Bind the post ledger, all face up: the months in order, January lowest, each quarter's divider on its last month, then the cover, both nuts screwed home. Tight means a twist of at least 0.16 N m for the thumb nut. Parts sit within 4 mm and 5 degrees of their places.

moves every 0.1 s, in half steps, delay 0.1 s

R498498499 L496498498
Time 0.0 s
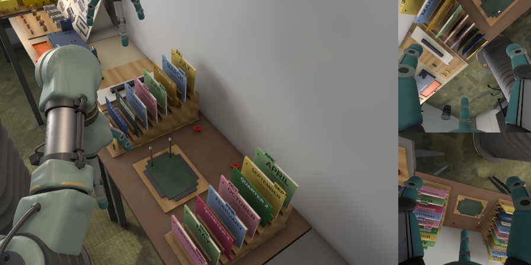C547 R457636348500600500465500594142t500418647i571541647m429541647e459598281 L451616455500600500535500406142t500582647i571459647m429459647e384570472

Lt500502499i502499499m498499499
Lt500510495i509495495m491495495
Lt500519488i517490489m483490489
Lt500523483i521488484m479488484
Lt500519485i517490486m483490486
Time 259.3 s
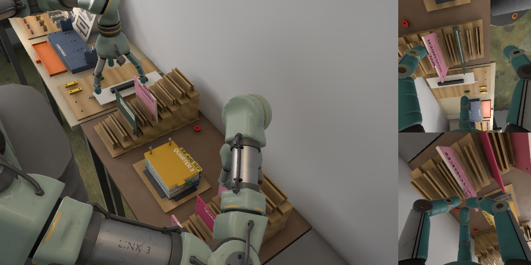C547 R534666366507600505409504541012t500482644i510506643m490506643e517628296 L447654447500600500443500418137t500577646i566462647m434462646e384610476

hold
hold
R498510499500502500500e491518509
R497524501
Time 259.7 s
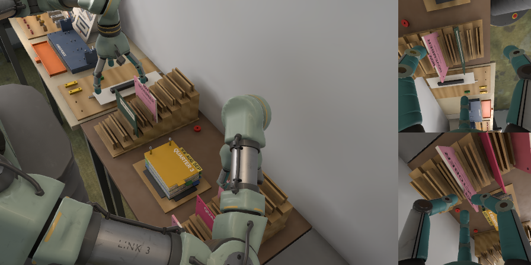C547 R534667366507600505409504541028t500478647i519511646m481511646e517628296 L447654447500600500443500418137t500577646i566462647m434462646e384610476

R497542501
R497548501
R496546498
R496536498
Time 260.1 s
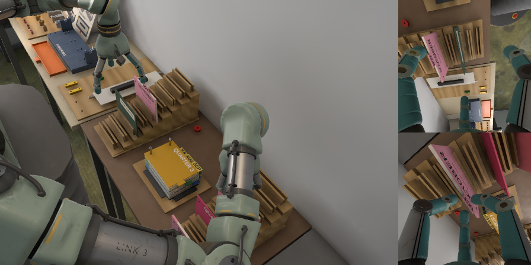C547 R534673367507600505409504542028t500478647i519511646m481511646e515632297 L447654447500600500443500418137t500577646i566462647m434462646e384610476

R498522499
R498510499
hold
hold
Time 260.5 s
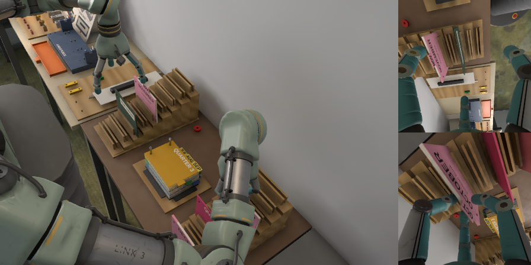C547 R534677366507600505409504542028t500478647i519511646m481511646e513636297 L447654447500600500443500418137t500577646i566462647m434462646e384610476

hold
Rt500506499i496498500m504498500 L499498497
L500498496
Rt500505500i496498500m504498500
Rt500504500i496498500m504497500 L502498496
Rt500504500i496498500m504497500 L502496496
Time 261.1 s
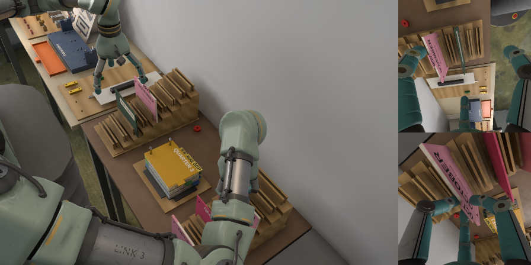C547 R534677366507600505409504542019t500483646i516509646m485509647e513636297 L447654447500600500443500418137t500577646i566462647m434462646e385610476

Rt500505500i496498500m504497500 L502496496
Rt500504500i496497500m505498500 L503496495
Rt500504500i496497500m505498500
Rt500505500i500500499m505498500 L501498494
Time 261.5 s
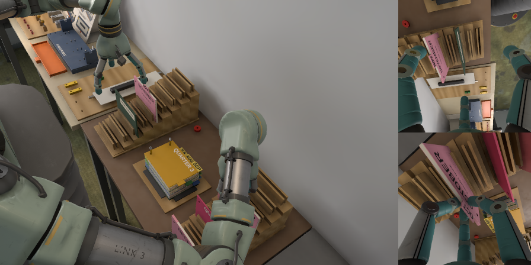C547 R534677366507600505409504542010t500488647i512507647m489506647e513636297 L448654447500600500443500418137t500577646i566462647m434462646e385609476

Rt500505499i500500499m501500499 L500498496
Rt500506499 L500498496
Rt500505497i492495496m508496496 L502498496
R498494499t500514492i480488488m520489488 L503498495
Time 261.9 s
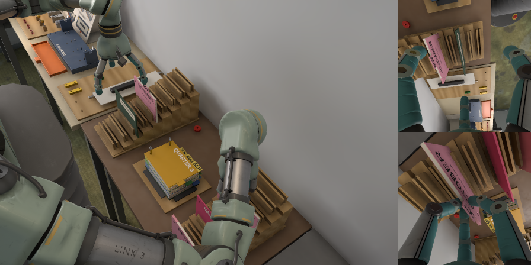C547 R534677366507600505409504542007t500492647i513508647m491505647e513636297 L448654446500600500443500418137t500577646i566462647m434462646e386609476

R498486499t500522485i470482477m529483477
R497464501t500524483i468481474m530483474 L503496495
R496436503 L504496493501504498500
R487402513e537432520 L510494485503510490500
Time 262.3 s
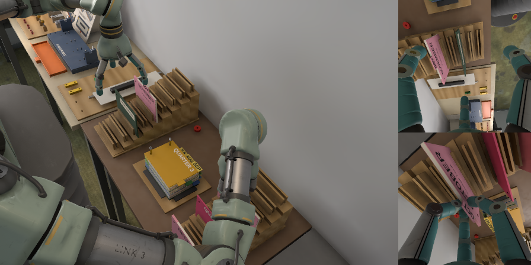C547 R534676366507600505409504542001t500493646i511506646m495502645e513635297 L449654446500600500443500418137t500577646i566462647m434462646e386610476

R478374527e546406534 L518492473503518481500
R463356547501502503500e548388553 L532488458506528470500
R453356564501508507500e543380566 L543484445507536459500
R442382576504520515500e530396580 L553480435508542453500
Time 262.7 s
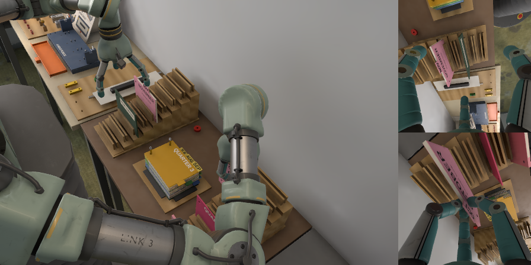C547 R531660370507600506410504542000t500494646i511507646m495502645e519623300 L451653443507600501437505422137t500577646i566462647m434462646e387612475

R439416583505534525500e515426581 L557480430508546448500
R439456582507550535500e502464572 L562480426511548447500
R447484576510560543500 L565480423511548447500
R455502563512566548500 L567480419511548447500e526608439
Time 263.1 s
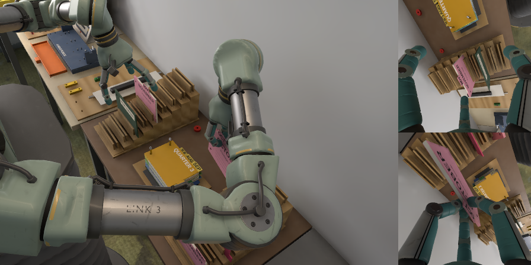C547 R523645382498600507416494555000t500494646i511507646m495502645e523609311 L461651433532595501425526439137t500577646i566462647m434462646e390622471

R464510549514568549500 L570480418509548446500
R472516538514568549500 L570482418509548446500
R476518530514568549500 L569482420509548446500
R478518527514568549500 L568488426511546447500e508612403
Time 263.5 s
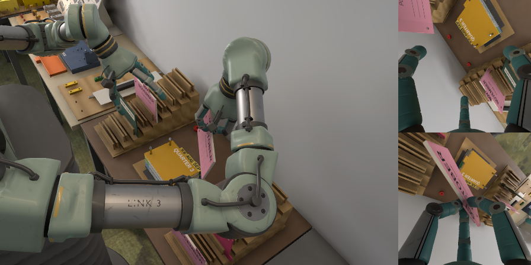C547 R516646391478596518444473578000t500494645i511507646m495502645e522612315 L472648421556583493423549460137t500577646i566462647m434462646e393638462

R480516526512566548500 L569496434509542451500
R482514522511558541500 L570510445508536457500
R487510518508548533500e484546483 L571524455507530463500
R489506513505532521500 L571534466506526470500
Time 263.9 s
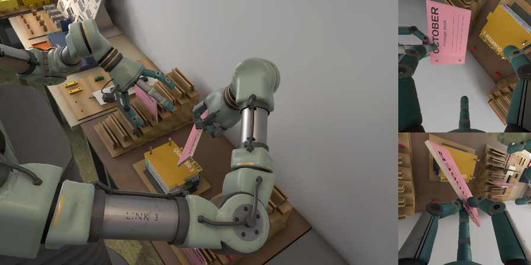C547 R513649396463587534483458589000t500494645i511507646m495502645e520620311 L483647410572567481431569480137t500577646i566462647m434462646e395653448

R492502507503518513500 L565540472506522474500
R494500504502508505500 L553534479504518478500
L538528486504512484500
L522514491
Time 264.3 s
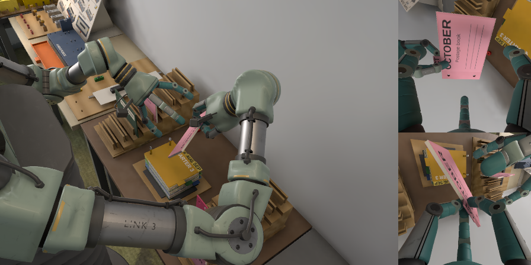C547 R512650398461582541499455589000t500494645i511507646m495502645e519624309 L494652405578556473440579490137t500577646i566462647m434462646e394661438

hold
L502500496
hold
hold
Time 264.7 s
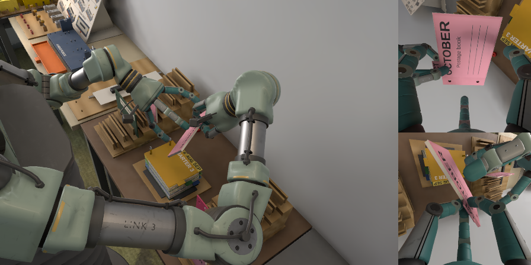C547 R511650398461582542500455589000t500494645i511507646m495502645e518624309 L497654404580553472443582493137t500577646i566462647m434462646e394663435

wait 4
L497496501
hold
hold
L507504499501506498500
L517510497504510497500
L528518494504514497500
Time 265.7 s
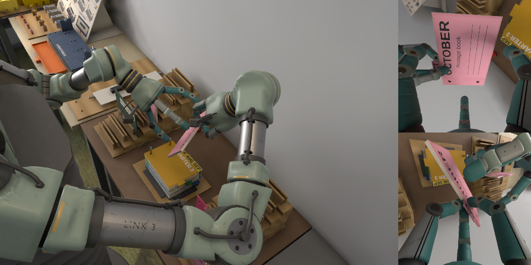C547 R511650398461582542500455589000t500494645i511507646m495502645e519624309 L498655404580553471443582494137t500577646i566462647m434462646e394663435

L534520490504512497500e524502487
L532518489
L525516490501504498500
L515508492
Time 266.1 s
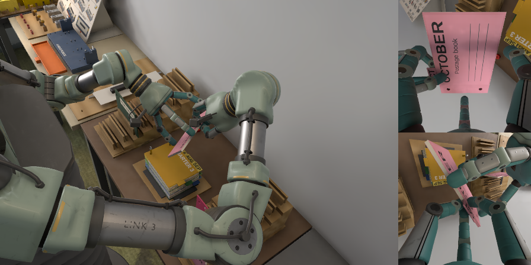C547 R512650398461582542500455589000t500494645i511507646m495502645e519624309 L503658403578553467444583498137t500577646i566462647m434462646e397663434

hold
hold
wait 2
Lt500494501i493504501m504503500
hold
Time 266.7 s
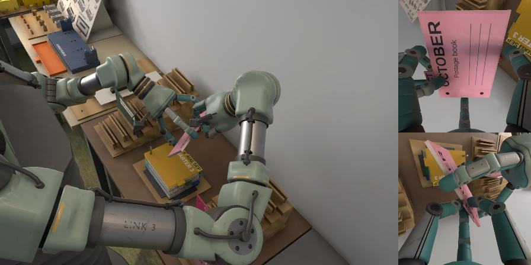C547 R511650398461582542500455589000t500494645i511507646m495502645e519624309 L504659402578552467444583498137t500577646i566462647m434462646e398663433

Lt500494501i493504501m504503500
Lt500495500i494503500m505503500
Lt500495500i494503500m504502500
Lt500495500i494504500
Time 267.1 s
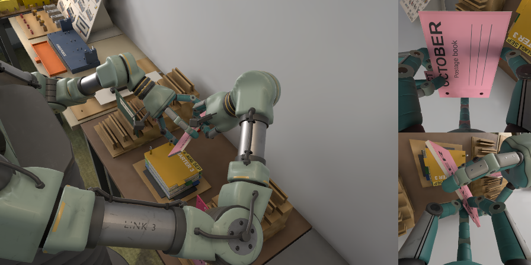C547 R512650398461582542500455589000t500494645i511507646m495502645e519624309 L504659402578552467444583498123t500570647i559466648m439465647e398664432

Lt500493500i492505500m504502500
Lt500492501i491506501m506503501
Lt500490501m508503501
Lt500488501m509504501
Lt500486501m511505501
Lt500485501m511506502
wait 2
R496500500t500512493i483490489m516491489
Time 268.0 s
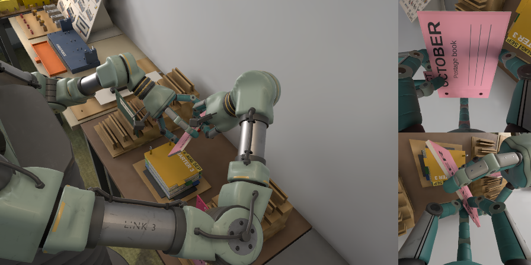C547 R512650398461582542500455589000t500494645i511507646m495502645e519624309 L504659402578552467444583498118t500565647i558465647m441465646e398664432

R495500502t500499500i499500500m501500500 L496498500
R495502502t500499500i501501500m499501500
Rt500498500i502501500m498502500 L495500502
R495502502t500497499i502501499m497502499
Rt500492500i506503500m492505500 L496502503
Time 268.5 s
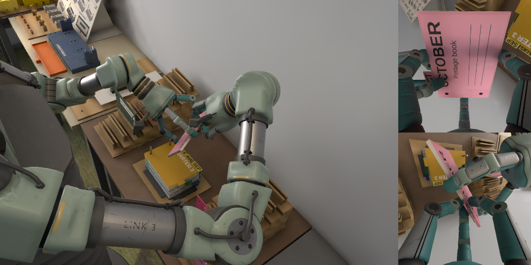C547 R511650398461582542500455589006t500491646i513508647m493503646e518624309 L504660402578552467444583498118t500565647i558465647m441465646e398664433

R502490496t500489501i510505500m489507501 L493506505
R505480489t500490501i507504500 L489512508500496504500
R514468471500492496500i502501500m494504501 L485520508496486512500
R519464453499484493500i499499500 L483526503494474521500
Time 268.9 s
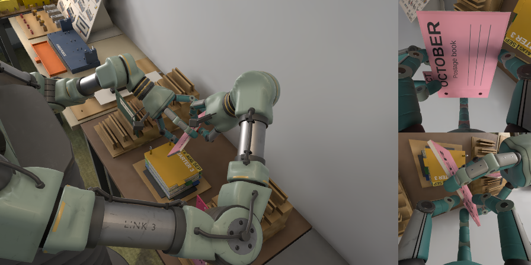C547 R511650398461582542500455589023t500482646i519512647m485508646e519624309 L504660403578552467444583499118t500565647i558465647m442464646e397664433

R521470430499468484500 L481528493490462533500
R520484410499454479500i499499500 L484528488489450544500
R518498393498440472500 L486526484489442550500
R516508383497432470500 L487526482487438554500e578496438
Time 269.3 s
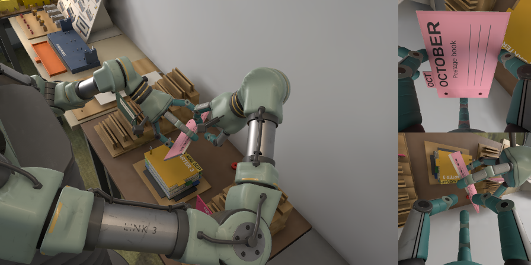C547 R515646390461585536486455588028t500478647i520511646m481510647e521619304 L501665403575562477434574485118t500565647i559465647m442464646e398665429

R512514381496428467500 L487526482487438554500
R510516385496428467500 L487528482486438555500
R508516394496428467500e496496449 L487528482486436555500
R506514407496428467500 L488528483486436555500
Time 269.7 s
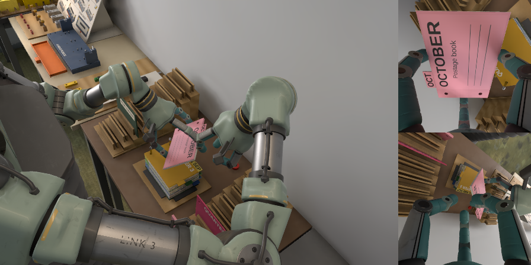C547 R517648371465591522449462577028t500478647i519511646m481510647e522616294 L499671401559580493425551458118t500565647i559465647m442464646e409665420

R503512421496428467500 L487528485486436555500e579468448
R503512430497428465500 L489528486487438554500e576452495
R501514436497428465500e497492465 L487534489488440552500e569436541
R499514439497428465500 L489540495489442550500e561430562
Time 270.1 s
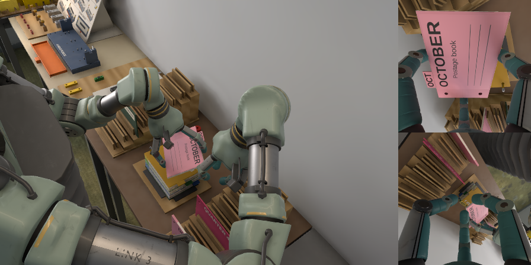C547 R519650358476597510419474552028t500478647i519511646m481510647e521616287 L497676398534594501432525431118t500565647i559465647m442464646e421661410

R499512439496430467500 L487552500489448544500e547438554
R499510444495432469500e492492458 L487558503490456538500e534454535
R500508451497444474500e492494462 L489556504493468528500e521472517
R498504463496458480500 L494544504495478520500e514484507
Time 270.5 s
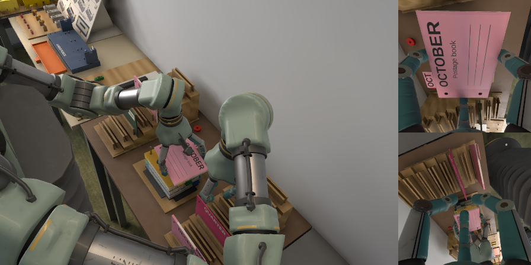C547 R520653348491600502402491519028t500478647i519511646m481510647e520615280 L495684397509600502450507414118t500565647i559465647m442464646e429652419

R497502479499476488500 L496526504e507492504
R496500489 L496512503
hold
hold
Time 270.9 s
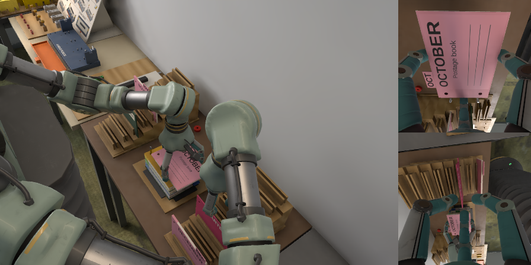C547 R520654343499600500400499500028t500478647i519511646m481510647e519614276 L494690398500600501458501409118t500565647i559465647m442464646e430650420

hold
hold
Rt500491500i507504500m493505500 L488496510e497494519
Rt500483500i514508500m486509500 L480496522e491486540
Rt500476500i521512500m479512500 L471496537500498500500e482480563
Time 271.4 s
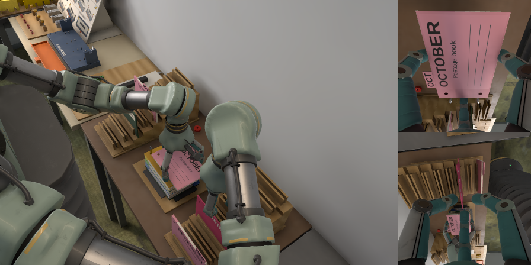C547 R520654343500600500400500500031t500476647i520512646m480511647e519614276 L494690398500600500458500409118t500565647i559465647m442464646e430650420

Rt500474500i523514500m476514500 L464496545e477478569
Rt500474500i524514500m475514500 L463498542e475484559
Rt500474500i525514500m475514500 L469498536e480490541
Rt500472499i525514499m476514499 L478498522
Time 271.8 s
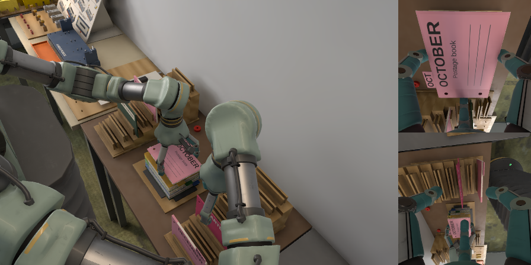C547 R520654343500600500400500500091t500446647i545527647m454526647e519614276 L490690404500600501459501409118t500565647i559465647m442464646e427647430

Ri520512498m480512498 L487500513499500502500
Rt500488498 L492500507
Rt500493498m495503498 L494502504
L496504503
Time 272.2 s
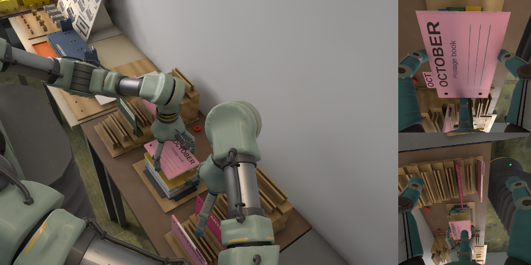C547 R520654343500600500400500500142t500418646i572542646m428542646e519614276 L488691407500600500459500409118t500565647i559465647m442464646e424647433

Rt500499499
Rt500501500 L497504501
L496502498
hold
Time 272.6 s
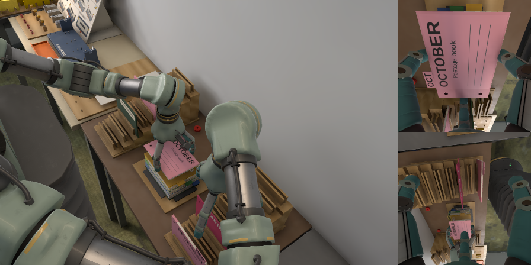C547 R520654343500600500400500500142t500414645i573543645m427542645e519614276 L488691407499600500459500409118t500565647i559465647m442464646e424647433

hold
L497498501
hold
hold
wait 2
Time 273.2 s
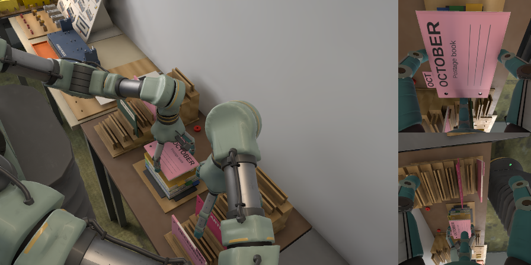C547 R520654343500600500400500500142t500415645i573543645m427542645e519614276 L488692407499600500459500409118t500565647i559465647m442464646e424648433

hold
L496508500
L496520500
L496532500
L497534501
L498528499
